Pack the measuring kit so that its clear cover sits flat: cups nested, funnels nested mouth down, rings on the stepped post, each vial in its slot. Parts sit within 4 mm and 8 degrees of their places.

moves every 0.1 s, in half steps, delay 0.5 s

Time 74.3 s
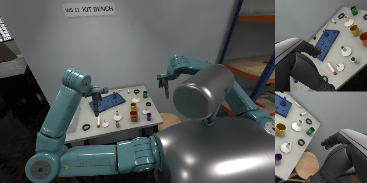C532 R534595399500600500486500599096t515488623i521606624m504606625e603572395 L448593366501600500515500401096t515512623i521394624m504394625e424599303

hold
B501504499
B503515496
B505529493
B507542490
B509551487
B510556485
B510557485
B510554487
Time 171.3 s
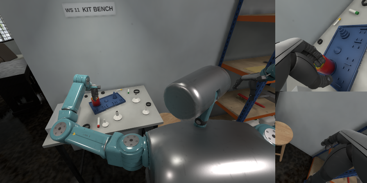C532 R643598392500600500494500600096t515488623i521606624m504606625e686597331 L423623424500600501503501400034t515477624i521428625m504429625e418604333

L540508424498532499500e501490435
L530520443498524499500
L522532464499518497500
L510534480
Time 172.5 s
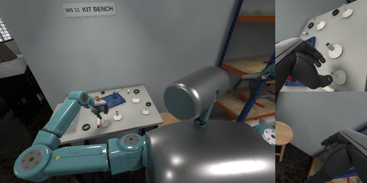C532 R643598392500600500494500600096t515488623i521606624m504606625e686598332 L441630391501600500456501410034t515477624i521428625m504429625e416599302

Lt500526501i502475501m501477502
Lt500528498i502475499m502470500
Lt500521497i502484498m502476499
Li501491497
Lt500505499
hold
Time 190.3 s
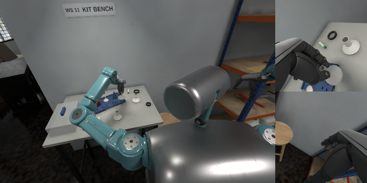C532 R643598392500600500494500600096t515488623i521606624m504606625e686598331 L461620441501600500490500401006t515466624i525446626m507444625e430603358

L433502531502468501500
L446512525501474503500
L463524517501482503500
L480532511502490501500
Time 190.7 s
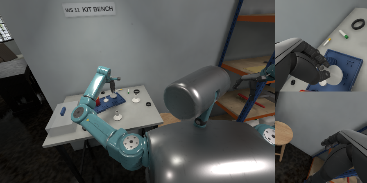C532 R643598392500600500494500600096t515488623i521606624m504606625e686598331 L444620449501600500517500401006t515466624i525446626m507444625e433601361

L491532505
L497526503
L500522500
L500516500
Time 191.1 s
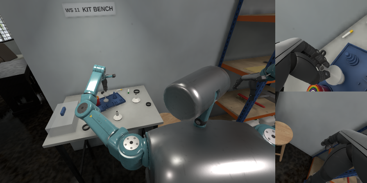C532 R643598392500600500494500600096t515488623i521606624m504606625e686598331 L431622455501600500538500407005t515466624i525447626m507444625e436600365

hold
hold
hold
L500502500
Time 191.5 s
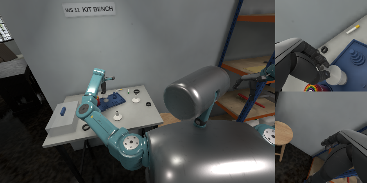C532 R643598392500600500494500600096t515488623i521606624m504606625e686598331 L429628456501600501540501408005t515466624i525447626m507444625e435603364

L500506500503500499500
L500506500t502493498
L499506497503500499500
L498506499503500499500
L498506499503500497500
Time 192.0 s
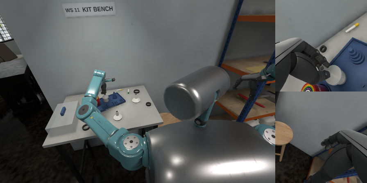C532 R643598392500600500494500600096t515488623i521606624m504606625e686598331 L429629456500600501540501408005t515466624i525447626m507444625e435604364

L500506500503500497500
L500506500503500499500
L500504500
hold
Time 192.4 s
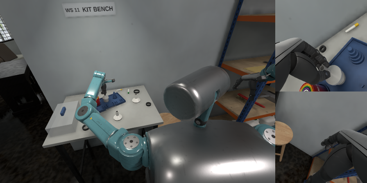C532 R643598392500600500494500600096t515488623i521606624m504606625e686598331 L428631456501600503540502408005t515466624i525446626m507444625e434605363

hold
L501502498502500501500
L501504498
L501508498
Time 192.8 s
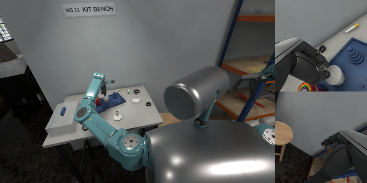C532 R643598392500600500494500600096t515488623i521606624m504606625e686598331 L428632456502600505540504409005t515466624i525446626m507444625e433606362

L500510500
L500510500
L500512500
L500512500
L500512500
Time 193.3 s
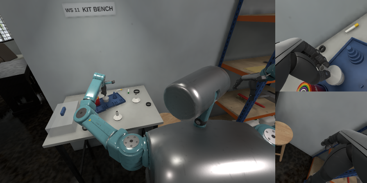C532 R643598392500600500494500600096t515488623i521606624m504606625e686598331 L428633456502600506540505409005t515466624i525446626m507444625e432607361

L500512500
L500512500
L500510500
L500508500
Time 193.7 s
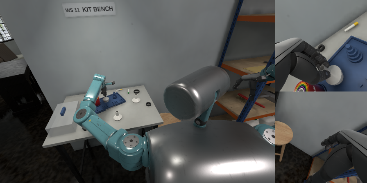C532 R643598392500600500494500600096t515488623i521606624m504606625e686598331 L428635456502600506540504409005t515466624i525446626m507444625e432608360

hold
L498502499
hold
hold
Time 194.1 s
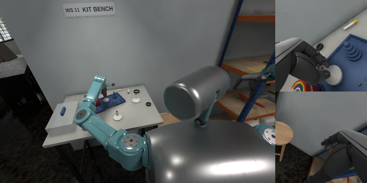C532 R643598392500600500494500600096t515488623i521606624m504606625e686598331 L428637456502600506540504409005t515466624i525446626m507444625e432609360

Lt500495499i499503499m499502499
Lt500498500i500501500m500501500
Lt500501500i500499500m500499500
Lt500501500i500499500m501498500
Lt500502500i500498500m500498500
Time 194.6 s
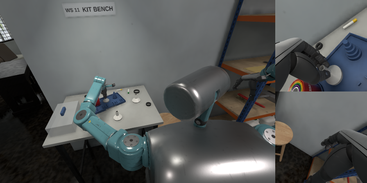C532 R643598392500600500494500600096t515488623i521606624m504606625e686598331 L428638456502600506540504409008t515467624i525445626m507443625e432609360

Lt500502500i500498500m500497500
Lt500506500i500493500m500494500
Lt500511500i500486500m500488500
Lt500512500i499484499m500487500
Lt500507500
Lt500502500i499495500
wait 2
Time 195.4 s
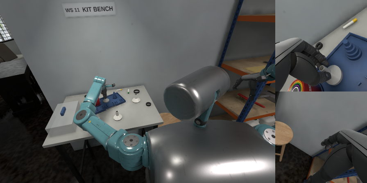C532 R643598392500600500494500600096t515488623i521606624m504606625e686598331 L428638456502600506540504409021t515473624i525438626m507436625e432609360

hold
L502490501
L502476501498500499500
L502462501496500500500
L504452500495502502500t500502500i500498500m500498500e510468513
L512448488494508504500
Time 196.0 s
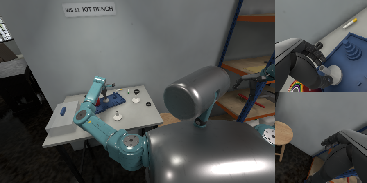C532 R643598392500600500494500600096t515488623i521606624m504606625e686598331 L428638456502600506540504409038t515480624i524427626m507427625e432609360

L518452473495516502500
L527470457497526501500
L534488445497534501500
L536500439498536499500
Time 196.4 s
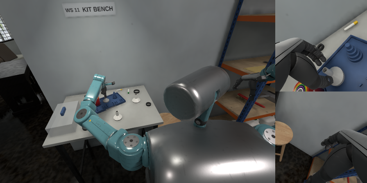C532 R643598392500600500494500600096t515488623i521606624m504606625e686598331 L429633456502600504540503408038t515480624i524427626m507427625e433605362

L536502439498536499500
L536502439500538500500
L536502439501538498500
L537502442499538497500
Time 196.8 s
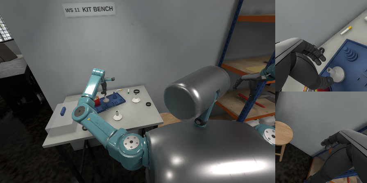C532 R643598392500600500494500600096t515488623i521606624m504606625e686598331 L433624449500600501526501404041t515481624i524425626m507425625e429603356

L537502442498538499500
L537502442498536499500
L538500440499536497500
L539500443499538497500
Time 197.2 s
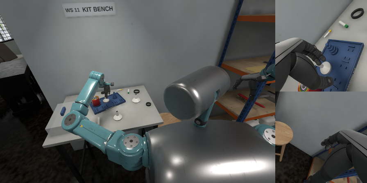C532 R643598392500600500494500600096t515488623i521606624m504606625e686598331 L441624436500600501499501400041t515481624i524425626m507425625e423605345

L538500444498538499500
L537504446498536499500
L534512449498532499500
L524526462498522499500
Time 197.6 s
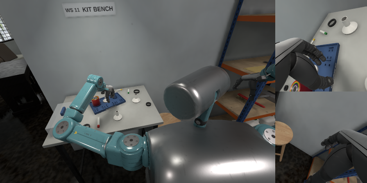C532 R643598392500600500494500600096t515488623i521606624m504606625e686598331 L449625423500600501473501404041t515481624i524425626m507425625e419605337

L515536480498512499500
L506536492501506498500
L501526498501502498500
L500514500
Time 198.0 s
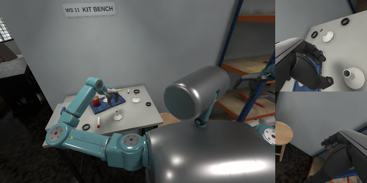C532 R643598392500600500494500600096t515488623i521606624m504606625e686598331 L457625411500600500448500415041t515481624i524425626m507425625e417605330

hold
hold
hold
L500506500
